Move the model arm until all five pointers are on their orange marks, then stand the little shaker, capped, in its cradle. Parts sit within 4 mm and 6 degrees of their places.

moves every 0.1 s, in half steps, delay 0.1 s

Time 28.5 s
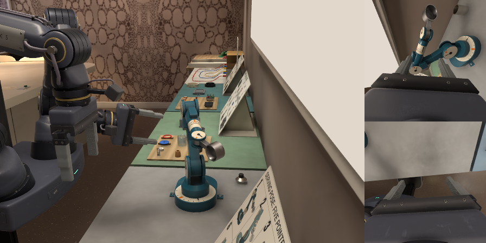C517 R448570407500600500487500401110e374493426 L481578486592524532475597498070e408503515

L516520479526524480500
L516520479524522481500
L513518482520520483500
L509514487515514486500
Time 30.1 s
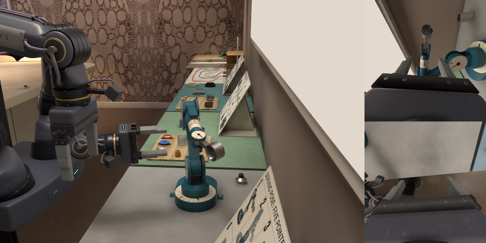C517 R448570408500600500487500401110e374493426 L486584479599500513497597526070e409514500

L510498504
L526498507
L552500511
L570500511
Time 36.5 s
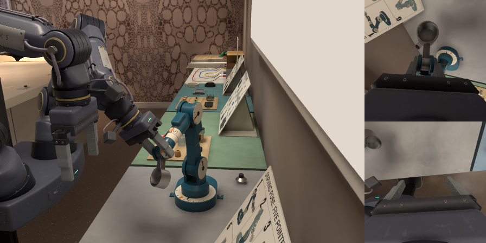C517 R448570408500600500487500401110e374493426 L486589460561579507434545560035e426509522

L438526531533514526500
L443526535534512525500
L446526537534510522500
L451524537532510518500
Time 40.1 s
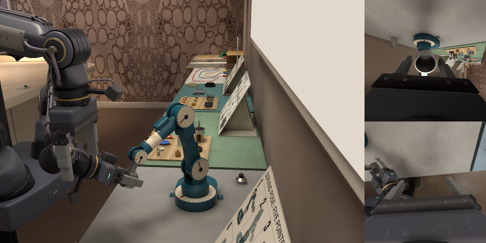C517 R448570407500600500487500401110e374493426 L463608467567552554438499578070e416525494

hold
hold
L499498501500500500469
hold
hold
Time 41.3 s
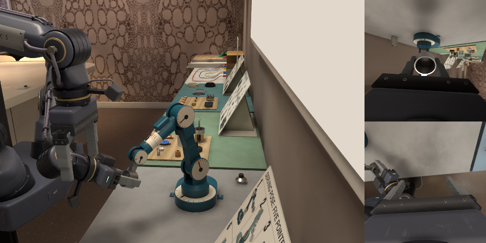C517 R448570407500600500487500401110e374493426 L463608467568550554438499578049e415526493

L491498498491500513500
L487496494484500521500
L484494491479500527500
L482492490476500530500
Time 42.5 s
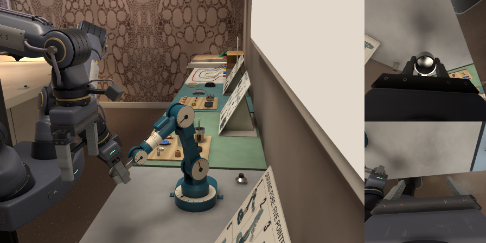C517 R448570408500600500487500401110e374493426 L456603461529592525438498579049e429514516

L485478492476498530500
L487476494476498530500
L488476495475498528500
L490476496477498525500
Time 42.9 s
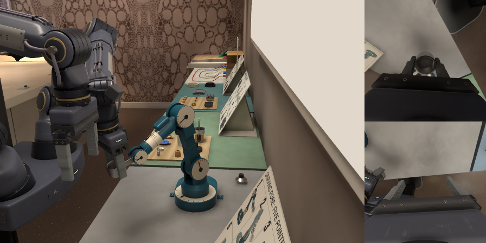C517 R448570408500600500487500401110e374493426 L454599460508599509438498579049e435513527

L491480498483498519500
L493486499488498513500
L494490500493498507500
hold
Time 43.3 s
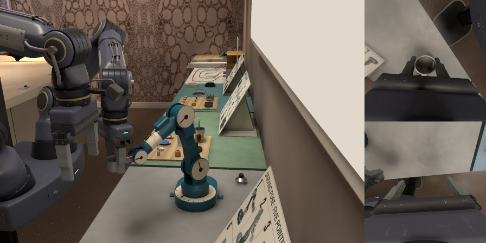C517 R448570408500600500487500401110e374493426 L453596459493600496439498579049e439514534

L496496502497498500500
hold
hold
hold
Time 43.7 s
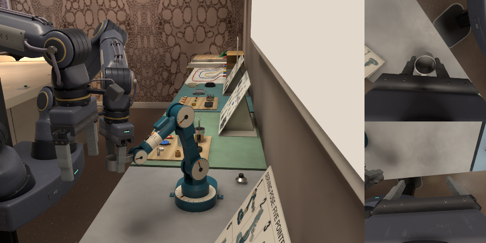C517 R448570407500600500487500401110e374493426 L453595459491599495439499579049e439515535

L496496502499498499519
hold
hold
hold
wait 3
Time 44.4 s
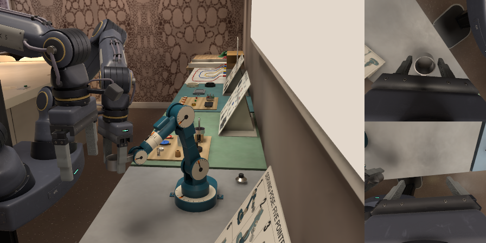C517 R448570408500600500487500401110e374493426 L452595459491599494438499579068e439514535

hold
R503502505500498500465 L500494503
R513506512500496497500 L499484501
R533516523501494493500 L499466501
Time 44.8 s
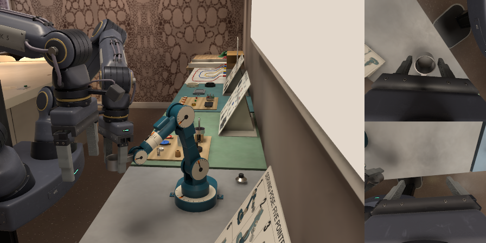C517 R449570408500600500487500401110e374493426 L452594459491599494438499578068e439514535

R556530536502488491500 L497444503
R574540546502484489500 L503424505500496500500
R584546553502482486500 L508410509500488500500
R587546556503482484500 L516400515499478499500
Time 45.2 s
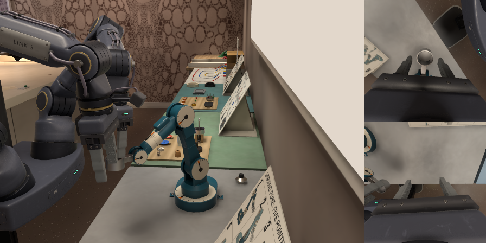C517 R461577415506600502497502400075e382494427 L453582459492599494436499577068e436511537

R590548558503482484500 L522394520499470499500
R592548559503480484500 L528392525497464500482
R592548559503480484500 L533396526497462500500
R590548558503480484500 L539408532499462499500
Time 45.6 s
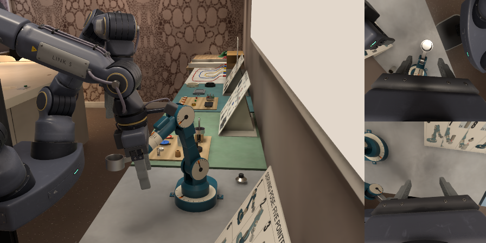C517 R480588427516599506511505401075e397498429 L458560463494599491421501561068e431506540

R589548557503482484500 L543424536499462499500
R591548557503482484500 L554440542497460497500
R591546557503480484500 L564460551497460497500
R589546557503480484500 L572480558497462500500
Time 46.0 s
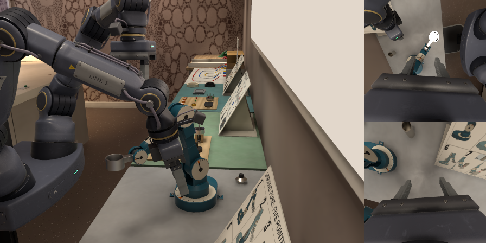C517 R499598439524596511524505403075e413505431 L469545471498599487407503536050e429504542

R590548558502482483500 L580496563497462500500
R590548558502482483500 L586508568499462499500
R589546557503480484500 L588514570497462497500
R590546558503480484500 L591518572497460497500
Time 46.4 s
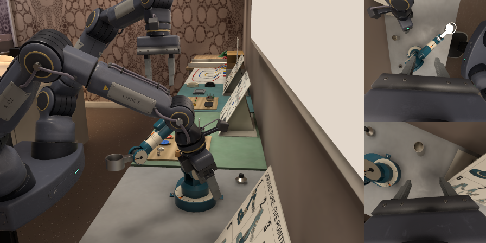C517 R518609451532593517538504408075e427517434 L486545484502599486400503509050e432505547

R591546557503480484500 L589518571497462497500
R587544553503482484500 L589518571499462499500
R581542550503484484500 L591518572499460499500
R565532541503486487500 L586522568497462497500
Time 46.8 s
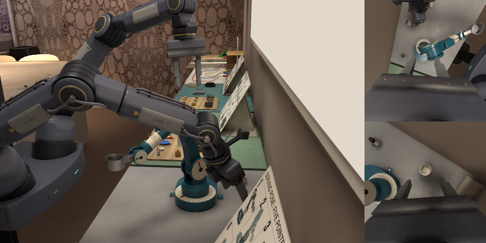C517 R537619463538589525551502414075e440534438 L506549499507599485402504480050e437509550

R543520527502490491500 L580528563497462497500
R522510514500494494500 L572538558497462497500
L566552553499462499500
L557564545499462499500
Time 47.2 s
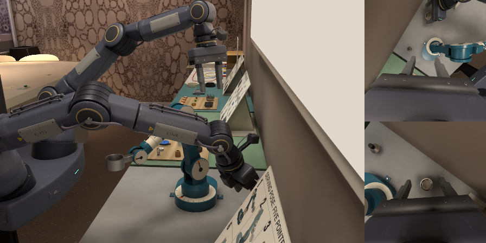C517 R545623468541587528556500417075e447547442 L523556512512598485411504454050e445517550

L549580538497460497500
L539590532497462497500e520528526
L534602530497460497500
L530608526496460499500
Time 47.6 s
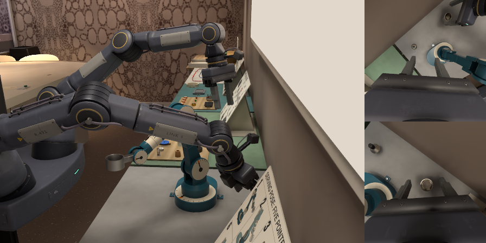C517 R545623468541587528556500417075e447547442 L533573520516598487427503431050e449523554

L528608525497460497500
L527606524499462499500
L528608525499462499500
L530608524497462497500
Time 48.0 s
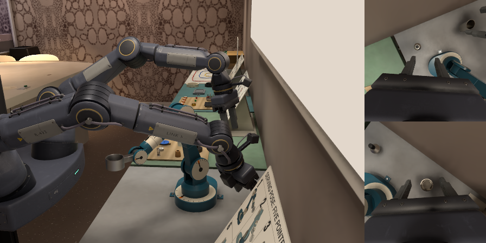C517 R545623468541587528556500417075e447547442 L540596525520598491450502413050e453529557

L528608525497462497500
L525602523497464497500
L524596521499466499500
L519576517499472499500
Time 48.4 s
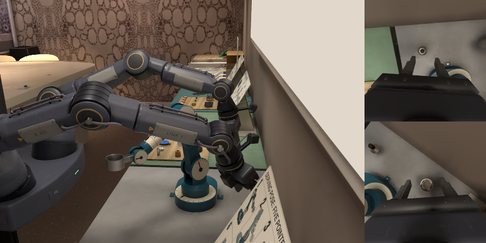C517 R545623468541587528556500417075e447547442 L546619530523597495475501403050e459540556

L512554513499480499500
R497498500 L506526508499488499500
L500508503
hold
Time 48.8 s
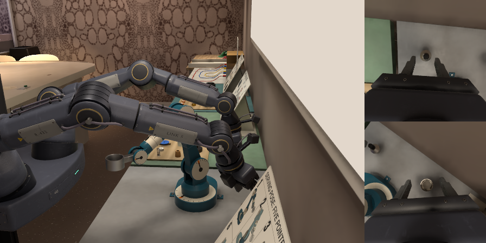C517 R545623468541587528556500417075e446547442 L549629533524597497488500401050e462549554

hold
L497498500
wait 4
R494496500 L496498499
hold
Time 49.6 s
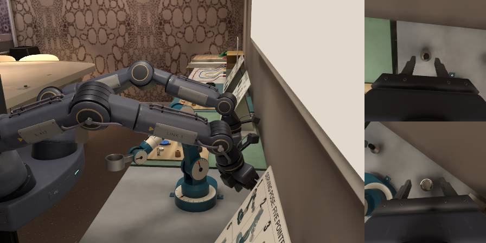C517 R545623468541587528556500417075e447547442 L549629532524597497488500401050e462549554

hold
hold
R497506500 L497504497
R497518497 L497510497
R497532497 L497522497
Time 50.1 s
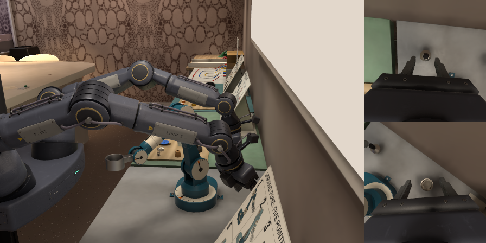C517 R545623468541587528556500417075e446547442 L549629532524597497488500401050e462549554

R496544496 L499532499
R496548496 L498536496
R496546496 L498532496
R497534497 L497524497500502500500
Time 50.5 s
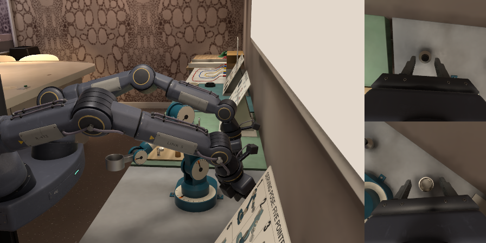C517 R545632467541587528556500417075e448552441 L549636532524597497488500401050e463553553

R497520500 L497514500
R497508500
hold
R497498497
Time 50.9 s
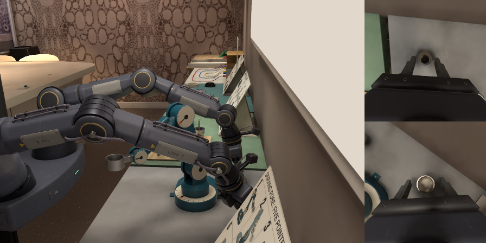C517 R545637467541587528556500417075e448555441 L549639531524597497487500401050e463555552

R497498497501502499460 L497498500501500499460
R497498500501500499460 L497498500501500499460
R497498500500500500460 L496498499499500499460
hold
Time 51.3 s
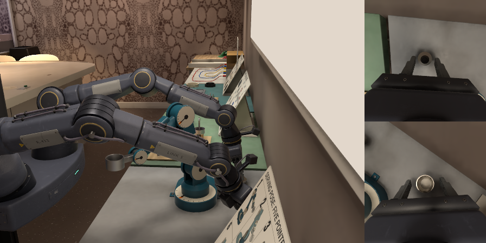C517 R545637467542586528556500417075e448555441 L549639531524597497487500401050e463555552

R497498500500500500462 L497498500500500500464
hold
hold
hold
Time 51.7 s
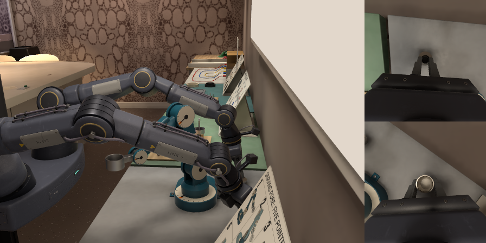C517 R545637467542586528556500417040e448555441 L549640531524597497487500401017e463555552

hold
hold
R497496500 L497496500
R497484500 L497484500
R497468500 L497468500
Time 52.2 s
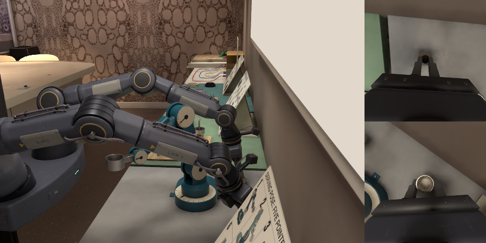C517 R545637467541587528556500417039e448555441 L549639531524597497487500401016e463555552

R497446500 L497446500
R497430500 L497432500
R497438500 L497440500
R497458500 L497458500
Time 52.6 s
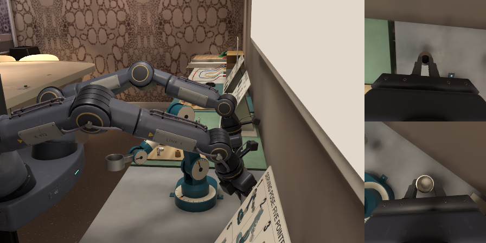C517 R544625467542586528556500417039e446547441 L549627531524597497487500401016e462548553

R497480500 L497478500
R497490500
R497496500
hold
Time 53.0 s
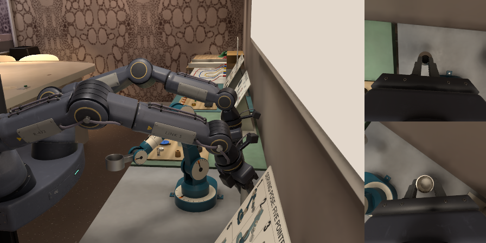C517 R545622467541587528556500417039e446546441 L549624531524597497487500401016e461547553

R497496500 L494496500
R493486499 L485492502
R487472499 L471486506
R479448500 L446472513
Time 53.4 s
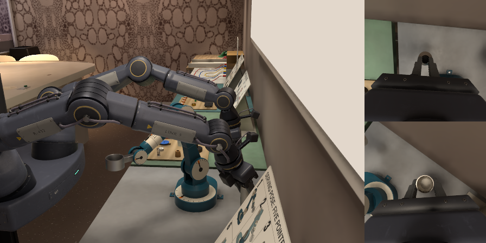C517 R544621467542586528556500417039e446545441 L547624532524597497487500401016e461545554

R472426499 L422462519e460414542
R464406498 L405454523
R460398497 L398452525
R457400497 L394450524
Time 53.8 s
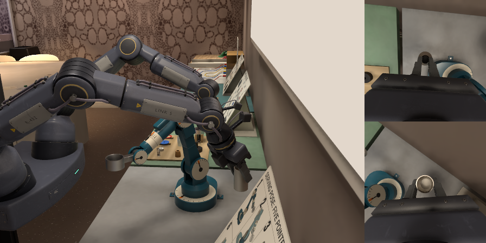C517 R538605467542586528556500417039e440533439 L531616536525597497487500401016e452527561

R453404496 L394450524
R443414495 L394452524
R435428496 L396452518
R425440495 L397450508
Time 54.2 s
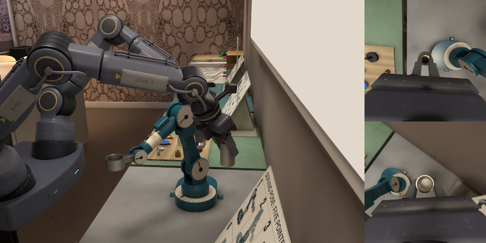C517 R528586466542586528556500417039e430518436 L510606540525597497487500401016e436510568

R415448494 L398450498
R403460492 L400450486
R397470492 L405450475
R395476492 L408450462
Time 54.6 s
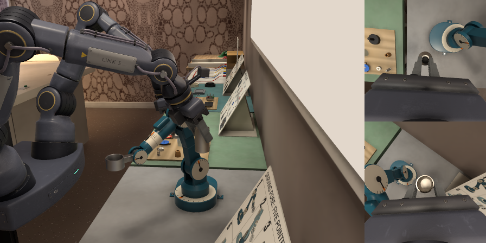C517 R510576464542586528556500417039e413505432 L489596539525597497487500401016e418499572

R392478493 L406450452
R388480491501500501500 L407450445
R389480493 L410452442
R392480493 L411452440
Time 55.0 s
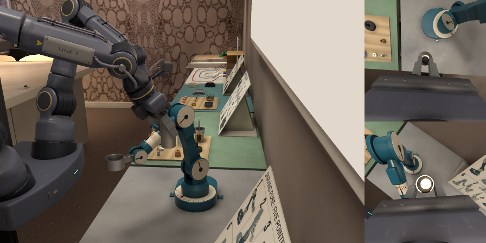C517 R487572462542586528556500417039e393496428 L470586529525597497487500401016e403493575

R392480493500500500500 L411452443
R393482494 L416454447
R398486495 L426458451
R416496495 L445470462
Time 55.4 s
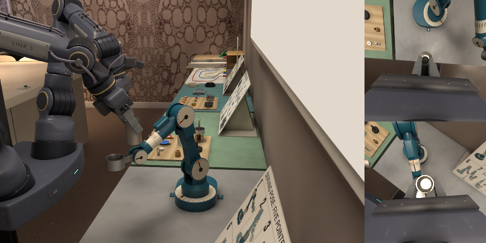C517 R465569461543586528556500417039e371493426 L452576517525597497487500401016e394492577

R439510497 L465480477
R464524498 L484490488
R484532500
R497528500
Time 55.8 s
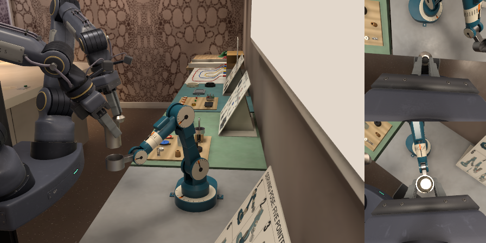C517 R454572460542586528556500417039e358493426 L446573513524597497487500401016e392492577

R499518501 L499500501
R499508501
hold
hold
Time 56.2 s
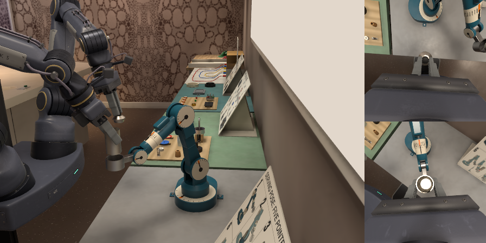C517 R454575460542586528556500417039e360493426 L446573513524597497487500401016e392492577

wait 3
R497498500
hold
hold
R499502501
R499508501499500501500
R499516501
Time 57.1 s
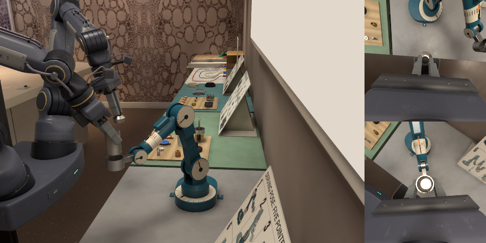C517 R454576460542586528556500417039e360493426 L446573513524597497487500401016e392492577

R499518501
R499520501
R497522500
R497524500
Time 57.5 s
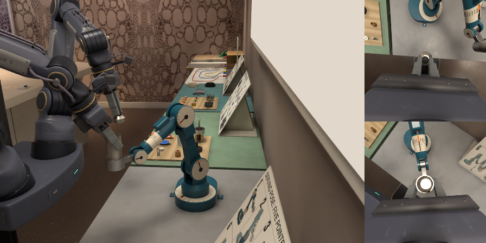C517 R454580460541587528556500417039e363493426 L446573513524597497487500401016e392492577

R497522500
R497516500
R497510500
hold
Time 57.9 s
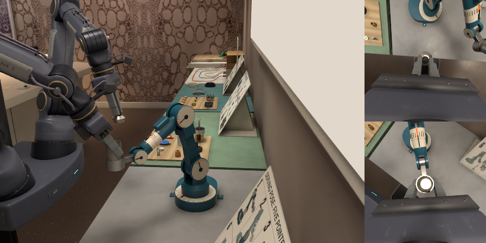C517 R454584460541587528556500417039e365493426 L446573513524597497487500401016e392492577

hold
hold
hold
hold
R499498501500500500517
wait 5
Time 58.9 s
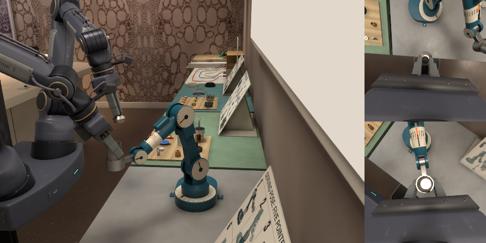C517 R454585460541587528556500417039e366493426 L446573513524597497487500401016e392492577

hold
hold
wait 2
R497494500
R497486500
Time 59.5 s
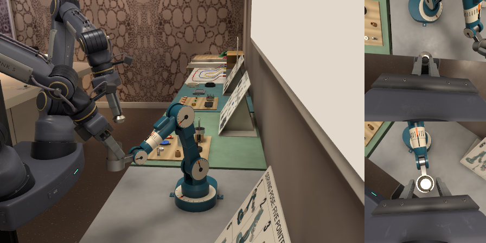C517 R454585460541587528556500417056e366493426 L446573513524597497487500401016e392492577

R499472501
R499454501
R496440496 L500498494
R492438488 L502494483
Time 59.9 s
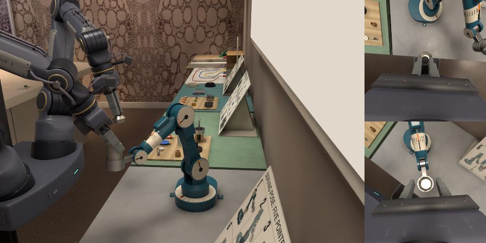C517 R454579460541587528556500417056e362493426 L446573513524597497487500401016e392492577

R485444471 L505486459
R478456449 L507478432
R471470427 L510472410
R465482413 L511468397
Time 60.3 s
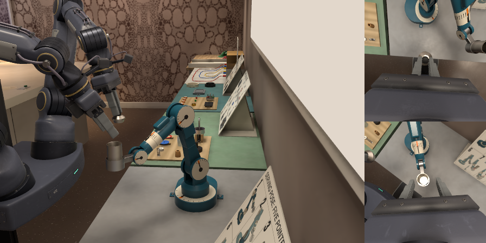C517 R452568454542587528556500417056e353494426 L447571505524597497487500401016e397491572

R462488407 L512468393499500499500
R458490402 L512466390
R460490400 L512466390
R461490402 L512468393e540522413
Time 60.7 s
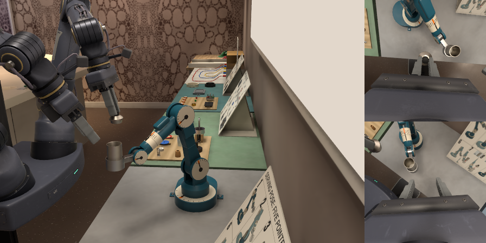C517 R443564432542586528556500417056e343495428 L451563479524597497487500401016e410493551

R462490407 L511478406500500497500e533524420
R464490417 L510490426
R472492435 L505508451
R480496459 L501526477
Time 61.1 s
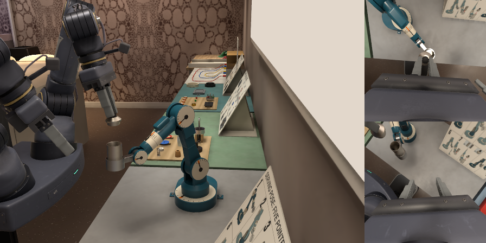C517 R437563414542586528556500417056e343496430 L453559462525597497487501401016e415497538

R489498479 L498530496
L497524503
L499514504
R497498503
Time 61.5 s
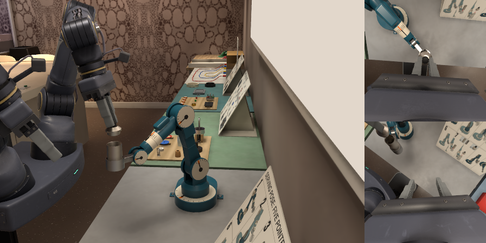C517 R435562408541587528556500417056e343495430 L453565459525597497487500401016e417498535

hold
hold
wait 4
R500498506
L498498506
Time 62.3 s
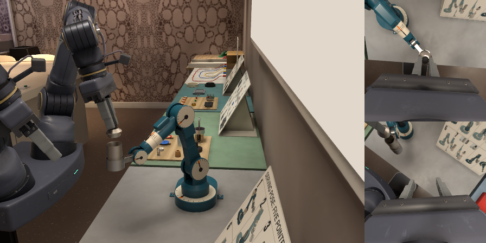C517 R434562408541587528556500417056e343495430 L454566459525597497487500401016e417499535

hold
hold
L499498501
hold
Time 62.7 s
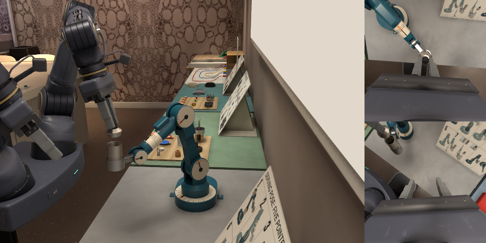C517 R435562408541587528556500417056e344495430 L453566459525597497487500401016e417498535

L497504503
L497510503499500501500
L496516504497500503500
L496520504497500503500
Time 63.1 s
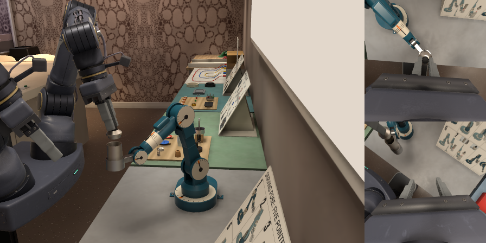C517 R435562408541587528556500417056e344495430 L454567459524597497487500401016e417499535

L496520502497500503500
L496520502
L497518503
L499514504500500500500
